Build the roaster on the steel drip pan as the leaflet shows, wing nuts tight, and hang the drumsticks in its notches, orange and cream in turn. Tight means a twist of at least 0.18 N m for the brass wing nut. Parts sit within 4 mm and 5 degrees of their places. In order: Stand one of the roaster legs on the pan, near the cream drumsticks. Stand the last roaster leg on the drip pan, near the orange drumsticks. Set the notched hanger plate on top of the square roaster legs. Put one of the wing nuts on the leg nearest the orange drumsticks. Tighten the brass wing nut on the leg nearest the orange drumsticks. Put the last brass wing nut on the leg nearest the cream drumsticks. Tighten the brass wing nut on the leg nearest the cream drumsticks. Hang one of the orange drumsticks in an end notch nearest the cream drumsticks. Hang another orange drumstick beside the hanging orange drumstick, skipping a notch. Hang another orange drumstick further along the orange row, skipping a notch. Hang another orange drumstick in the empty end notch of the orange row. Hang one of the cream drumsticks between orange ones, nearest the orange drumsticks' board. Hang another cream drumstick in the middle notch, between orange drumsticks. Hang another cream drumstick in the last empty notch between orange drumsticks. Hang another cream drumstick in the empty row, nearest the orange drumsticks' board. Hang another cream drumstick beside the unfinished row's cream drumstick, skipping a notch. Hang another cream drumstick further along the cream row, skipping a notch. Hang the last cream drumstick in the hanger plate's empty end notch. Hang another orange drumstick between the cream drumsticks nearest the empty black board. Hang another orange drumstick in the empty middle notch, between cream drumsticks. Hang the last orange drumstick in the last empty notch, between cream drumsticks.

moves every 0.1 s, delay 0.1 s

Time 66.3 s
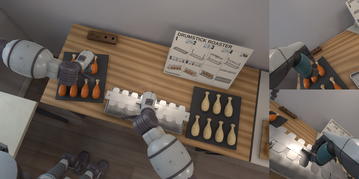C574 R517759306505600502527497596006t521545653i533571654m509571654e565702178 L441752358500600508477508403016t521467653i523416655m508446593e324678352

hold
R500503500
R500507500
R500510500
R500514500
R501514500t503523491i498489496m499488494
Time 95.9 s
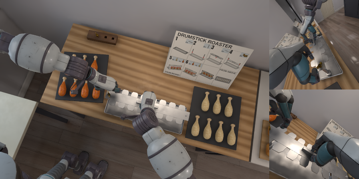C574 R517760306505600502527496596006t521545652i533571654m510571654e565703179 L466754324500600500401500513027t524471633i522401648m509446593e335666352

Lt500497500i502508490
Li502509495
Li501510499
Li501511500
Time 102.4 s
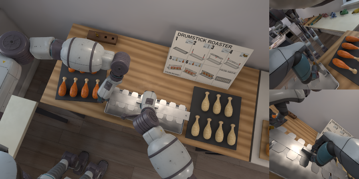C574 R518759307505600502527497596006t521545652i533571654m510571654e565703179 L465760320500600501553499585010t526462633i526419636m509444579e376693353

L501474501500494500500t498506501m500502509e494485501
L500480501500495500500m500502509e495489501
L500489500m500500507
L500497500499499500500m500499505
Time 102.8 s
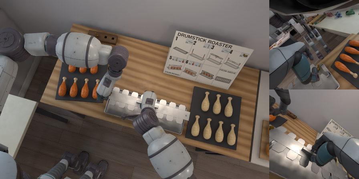C574 R518759306505600502527497596006t521545652i533571654m510571654e565703179 L466750320500600500547499589018t525469634i525414635m509446589e374687353

hold
Lm500500502
hold
hold
hold
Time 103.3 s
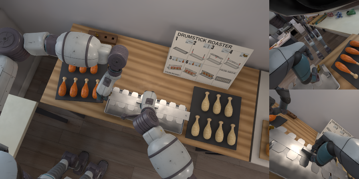C574 R518759306505600502527497596006t521545652i533571654m510571654e565703179 L466749320500600500546500589019t524469634i525414635m509446593e373687353

L500500499
hold
L500500499
hold
L500500500
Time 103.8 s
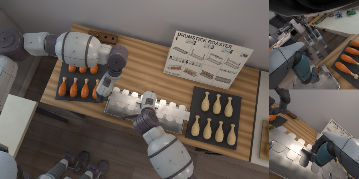C574 R518759306505600502527497596006t521545652i533571654m510571654e565703179 L466749320500600500546500589019t524469634i525414635m509446593e373687353

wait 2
R501502499t501517494i499492497m498491496
Rt500506498i500497499m499497499
R501501499t500499500i500501500m501500500
Rm501501500
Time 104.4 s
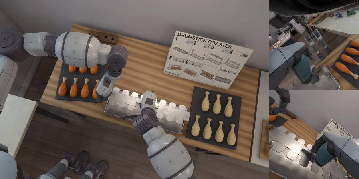C574 R518759306505600502527497596007t521544652i533571654m509572654e565703179 L465749320500600500546500589019t524469634i525414635m509446593e373687353

Ri500501500
Rt500499500i500501500m500501500
Rt499497500i500503500m500503500
R500496500t499492500i500507500m499509499
R500489499t499489501i500507500m499508500
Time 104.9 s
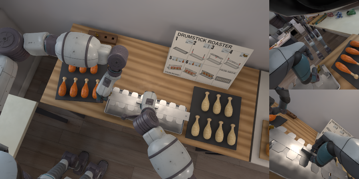C574 R518759306505600502527497596011t522542652i533574654m511574654e565703178 L466749320500600500546500589019t524469634i525414635m509446593e373687353

R501479500t500493501
R502473500t501498501
R500476500i500501500
R498484500
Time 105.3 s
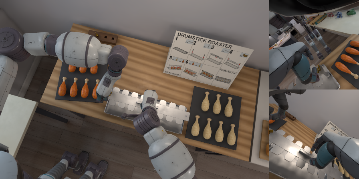C574 R518751306505600502527496596028t521533653i533581654m510582654e565701178 L466749320500600500546500589019t524469634i525414635m509446593e373687353

R499492501
hold
hold
hold
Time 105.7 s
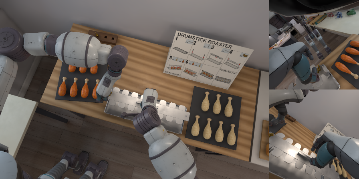C574 R518747306505600502527497596027t521534653i533581654m510582654e565700179 L466749320500600500546500589019t524469634i525414635m509446593e373687353

Ri500501501
Rt500495501i500508502m499496497
Rt500481503i497523504m498481483
R500500500t500469502i494532502m498472460
Rt500460498i491536497m499479448
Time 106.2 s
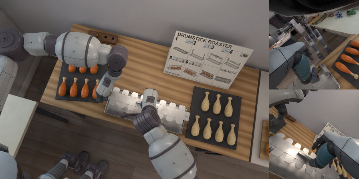C574 R518747306505600502527497596041t521522656i532598658m508568643e565700179 L466749320500600500546500589019t524469634i525414635m509446593e373687353

Rt500470496i493525495m501492464
Ri494514496m501499484
Rm501500494
Rm500501495
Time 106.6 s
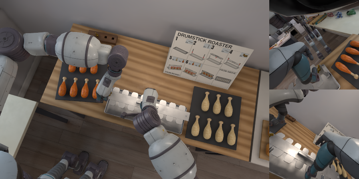C574 R518747306505600502527497596083t521488652i523629653m508553598e565700179 L466749320500600500546500589019t524469634i525414635m509446593e373687353

hold
hold
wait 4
Rt500508502i499490502 L493496499
R499500501t500512502i499487502 L484490498
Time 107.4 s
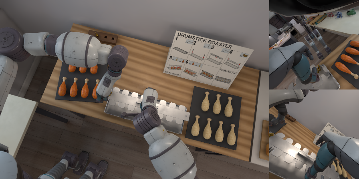C574 R518747306505600502527497596085t521486652i522630653m508554593e565700179 L466749320500600500546500589019t524469634i525414635m509446593e373687353

R494501507500501500500t500514501i500486501 L471483494e472489504
R488503516500503500500t500512500i500488500 L461477491e463486504
R483507529500505500500t500510500i500489500 L456474492e458486503
R478512540500506500500t500509500i500490497 L455474494e458485501
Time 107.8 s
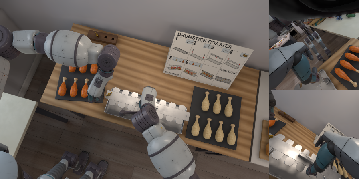C574 R516748309504600502529497596061t521502653i521613654m508554593e566702184 L454742317501600501546499589019t524469634i525414635m509446593e362683355

R473515547500507500500t500509498i501490492 L456475493
R470514549500507500500t501510491i502490486e490521571 L456475492
R468513547500507500500t502510485i503491484e486519569 L456476491
R469512545500508500500t502509482i502491489e482518565 L459476492
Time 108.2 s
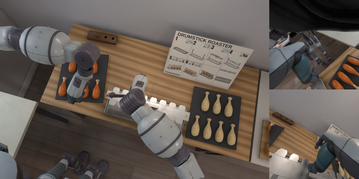C574 R505754328503600501538498592041t522514651i522597646m508554593e564712211 L435731314501600501546499589019t524469634i525414635m509446593e343677355

R469512544500508500500t502507488i502491495e478517562 L469481494
R469512544501507500500t500508494i501492499e475515559 L481489498
R470512545501507500500t500509499e472514557 L492496500
R472512546501508500500t500500501i500499500e470513554 L498499501
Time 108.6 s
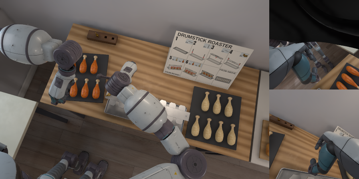C574 R491758347502600501549498587024t524525633i525586635m508554593e555719238 L421723311501600500546499589019t524469634i525414635m509446593e330674353

R473511545501508500500t501502499i501495498m500500497e468510551
R472511543501507500500t500500499i500499500m501500500e467508547
R470511544501507499500t500504500e463508546
R469512546501507500500t500503500m500500501e459508546
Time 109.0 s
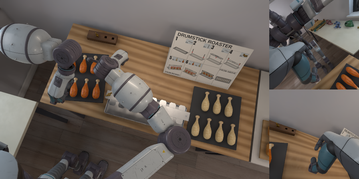C574 R479764367501600500558499581018t524530633i526582634m508554592e541723260 L421723312500600500546500589019t524469634i525414635m509446593e330674353

R470515548501507500500t500505499i501495499m500500498e458507543
R473517548501508500500t500501500i500500501m499500500e457506540
R473515547501508500500t500501500i500499500e455504537
R472514545501507500500i500503501m500500501e453503535
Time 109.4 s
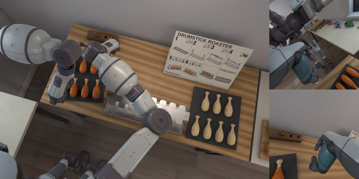C574 R466770387501600499567500574013t524534633i526580635m509554592e523726279 L421723312500600500546500589019t524469634i525414635m509446593e330674353

R471512545502507500500i500501500e451501533
R472512545502507500500e448499532
R472512546501507500500e443497531
R471514545501508500500e438495529 L500500500
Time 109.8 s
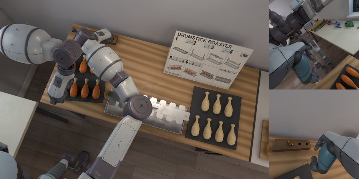C574 R454776407500600499575500566014t524534633i526582635m509554593e501727295 L421723312500600500546500589019t524469634i525414635m509446593e330674353

R472518542502507500500e438489526
R477519538502506500500e443480522
R487518523e463483514
R496517509e486496505
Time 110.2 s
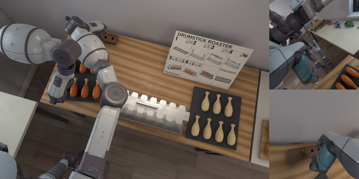C574 R442783425499600498581501558014t524534633i526582635m509554593e473721306 L421723312500600500546500589019t524469634i525414635m509446593e330673353

R502511502
hold
hold
hold
